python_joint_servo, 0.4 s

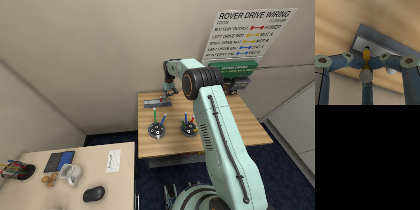R joints -6 54 59 0 60 -80, 637 67 80, 0 1 -100, 6 100 1, 7, tips 0 -13 131, 9 5 131, -10 6 131. Torso joints 281. Base. Camera 47 202 726, 62 -6 -78, -10 -99 0
arm.servo_j([-0.100, 0.941, 1.031, -0.008, 1.039, -1.403])
arm.gripper.move(0.007)
arm.move_thumb(0.000, -0.013, 0.131)
arm.move_index(0.009, 0.005, 0.131)
arm.move_middle(-0.010, 0.006, 0.131)
torso.move(0.281)
base.move(0.000, 0.000, 0.000)

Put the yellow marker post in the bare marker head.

arm.servo_j([-0.100, 0.933, 1.029, -0.008, 1.049, -1.403])
arm.gripper.move(0.000)
arm.move_thumb(0.000, -0.009, 0.129)
arm.move_index(0.002, 0.001, 0.127)
arm.move_middle(-0.003, 0.002, 0.127)
